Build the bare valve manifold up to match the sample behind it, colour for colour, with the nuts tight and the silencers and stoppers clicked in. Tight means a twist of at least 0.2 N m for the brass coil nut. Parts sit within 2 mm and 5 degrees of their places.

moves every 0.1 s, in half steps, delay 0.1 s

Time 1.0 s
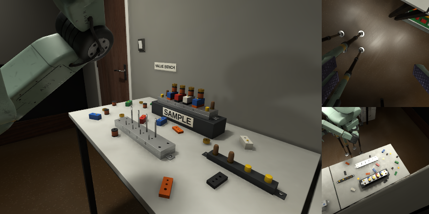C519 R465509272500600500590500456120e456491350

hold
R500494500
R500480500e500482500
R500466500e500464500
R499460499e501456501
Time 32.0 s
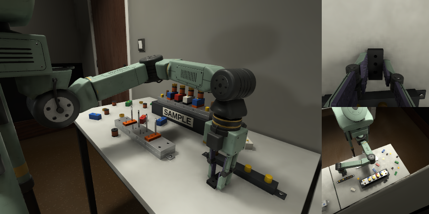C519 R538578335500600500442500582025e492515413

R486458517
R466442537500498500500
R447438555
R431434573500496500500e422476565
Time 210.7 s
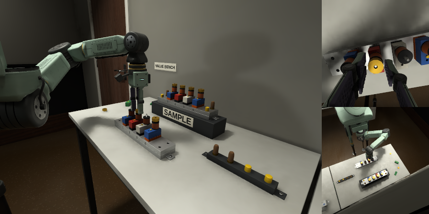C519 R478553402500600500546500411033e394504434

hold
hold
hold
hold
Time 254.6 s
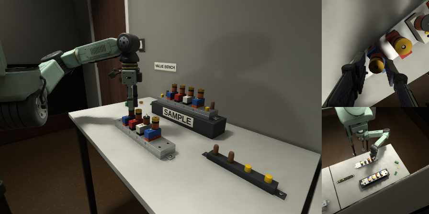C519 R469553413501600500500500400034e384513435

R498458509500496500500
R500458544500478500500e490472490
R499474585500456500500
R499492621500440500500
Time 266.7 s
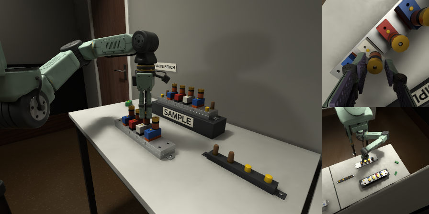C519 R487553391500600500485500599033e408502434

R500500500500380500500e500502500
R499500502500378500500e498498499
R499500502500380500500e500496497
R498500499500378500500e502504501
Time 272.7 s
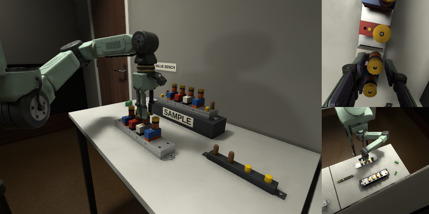C519 R487553391500600500545500589033e408502434

R500500500500382500500e497496497
R499500502500382500500e500502500
R500500500500380500500e500500500
R500500500500380500500e501496498
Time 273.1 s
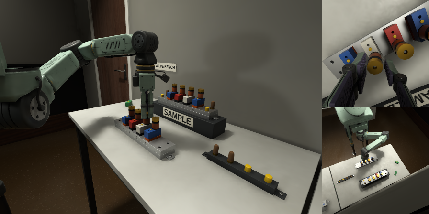C519 R487553391500600500460500591033e407502434

R500500500500382500500e502504501
R500500500500382500500e498498499
R502500501500378500500e501498498
R502498501500378500500e503506503
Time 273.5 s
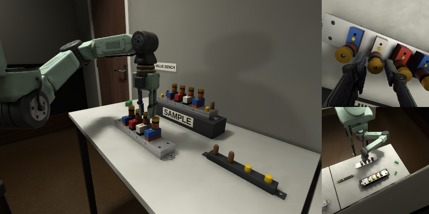C519 R487553392500600500404500528033e407502434

R500500500500378500500e498494499
R500502500500380500500e495484493
R500500500500388500480e495486493
R500500500499428502500
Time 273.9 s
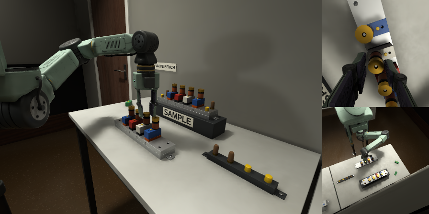C519 R487553392500600500416500446033e407500433

R500500500499472502500
R500500500500496500500
hold
hold
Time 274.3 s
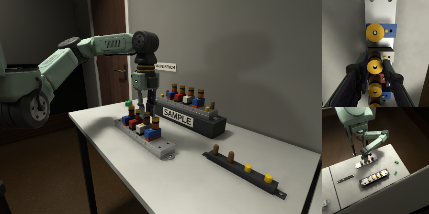C519 R486553391500600499424499435024e407499433

hold
hold
hold
hold
R502500501501550498500
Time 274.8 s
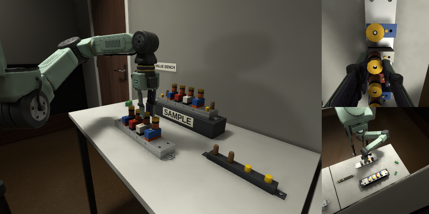C519 R486553391500600499424499435024e407499433

R502498501500598497500e516554521
R502498501498620499500
R502498501498618499500e520546514
R502498501500622500500e506522508
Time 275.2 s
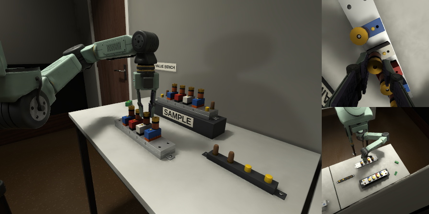C519 R487554392500600499400500497024e410509436

R502498501500620500500e502502501
R500498500498620499500e502506501
R500498500498622499500e498498499
R500498500498622499500e500502500
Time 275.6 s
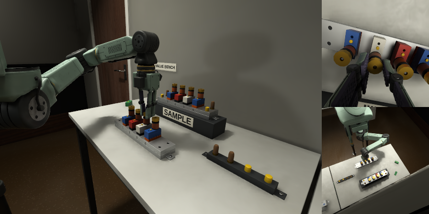C519 R487554391499600500434500575024e411510437

R500498500498620499500e497500500
R500498500498622499500e497500500
R498498499498620499500e499504502
R497498500500620500500e497500500
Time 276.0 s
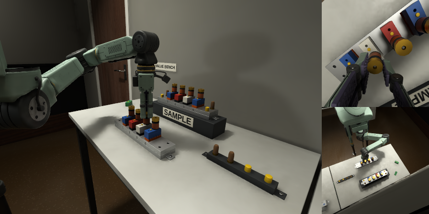C519 R487554391499600500516500599024e411510437

R497498500500620500500e502506501
R497498500500622500500e498498499
R497498500500622500500e500500500
R497498500500620500500e500500500
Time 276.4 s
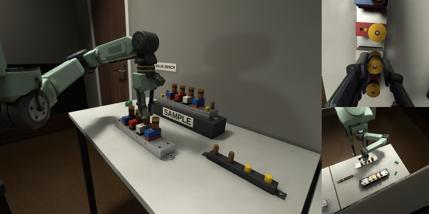C519 R487554391500600500586500551024e411511437

R499498502500620500500e498496499
R499496502500622500500e500502500
R497496503500620500500e498498499
R497496503500620500500e496492499
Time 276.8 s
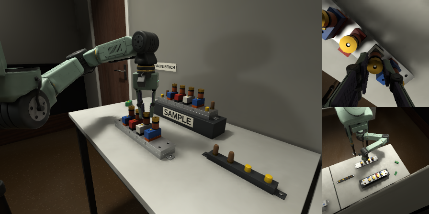C519 R487554391500600500594500466024e411511437

R497498503501620498500e498496499
R499496502501618498500e500494497
R500496503500620500500e502506501
R500496503500618500500
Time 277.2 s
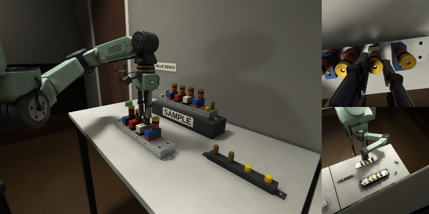C519 R486554391500600500534500406024e411511437

R500496503500612500514
R502496501500572500509
R502496501500526500500
hold
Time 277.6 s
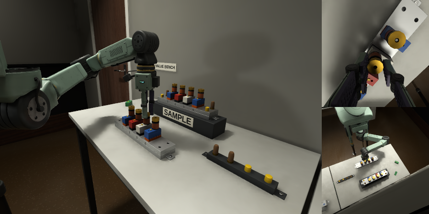C519 R487553391500600500471500404032e414517438

R500502500500492500500
R500502500500452500500e484476497
R499500502500406500500
R500498500500384500500
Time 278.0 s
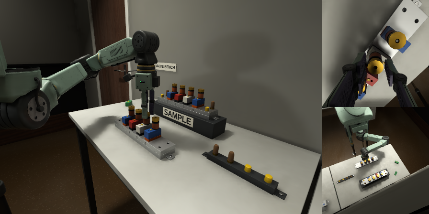C519 R487553392500600500494500400033e412512437

R500500500500380500500
R500500500500380500500
R500500500500380500500e485468490
R500500500501378498500e491478492
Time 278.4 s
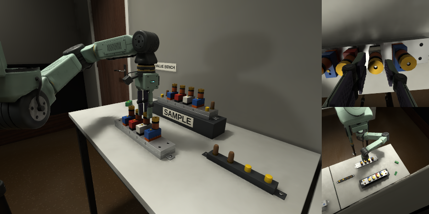C519 R486553391500600500572500431033e408503434

R500500500500378500500e497494497
R500500500500382500500e500506503
R500500500500382500500e498498499
R500500500500378500500e500498500
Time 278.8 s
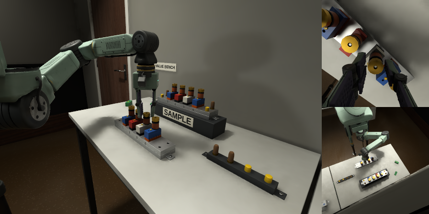C519 R486553391500600500599500512033e408502434

R501500498500380500500e503506503
R503500500500380500500e500498500
R502500501500378500500e500500500
R499498502500380500500e499504502
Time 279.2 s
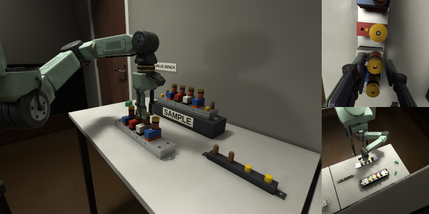C519 R487553391499600500554500584033e408502434

R500500500500378500500e498498499
R500500500500380500500e498498499
R500500500500380500500e500500500
R499500502500382500500e500502500
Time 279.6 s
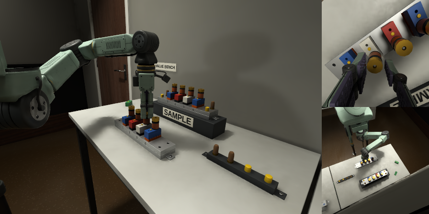C519 R487553391500600499469501595033e407502434

R499500502502380501500e500500500
R498500499502378501500e501496498
R500500497500380500500e503500500
R498500499500380500500e502510504
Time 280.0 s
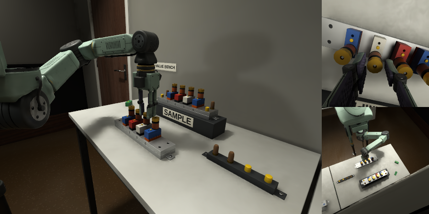C519 R487553392500600500407500538033e407502434

R500500500500378500500e496496499
R500500500500378500500e495484493
R500500500500384500480e495484493
R500500500500426500500
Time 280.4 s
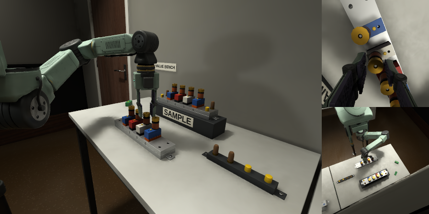C519 R487553391500600500412500452033e407500433

hold
hold
hold
hold
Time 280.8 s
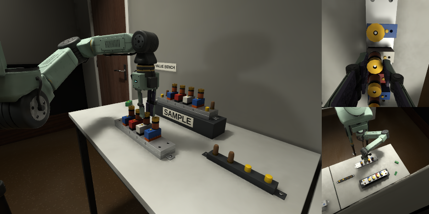C519 R486553391500600500425500434025e407499433

hold
hold
hold
hold
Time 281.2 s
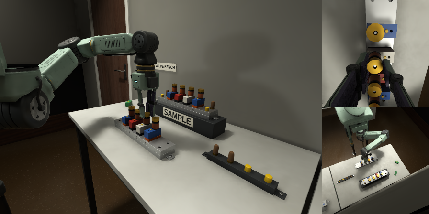C519 R486553391500600500424500434024e407499433

R502500501500548500500
R502500501500598500500e516552521
R502500501498620499500
R502500501498620499500
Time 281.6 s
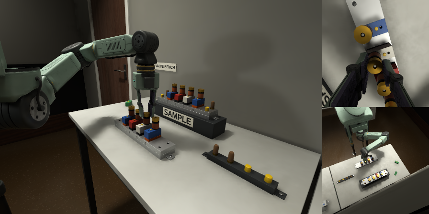C519 R487553391500600500401500484024e409507436

R502500501498622499500e509526508
R502500501500622500500e500498500
R500500500500622500500e499502502
R500498500500620500500e500500500
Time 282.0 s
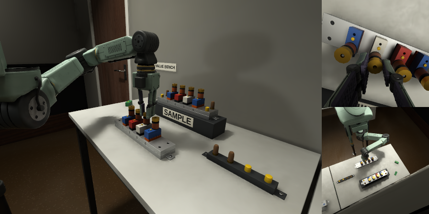C519 R487554391499600500426500567024e411510437

R500498500500620500500e502504501
R500498497498620499500e498496499
R498498499498620499500e498498499
R498498499500622500500e499502502
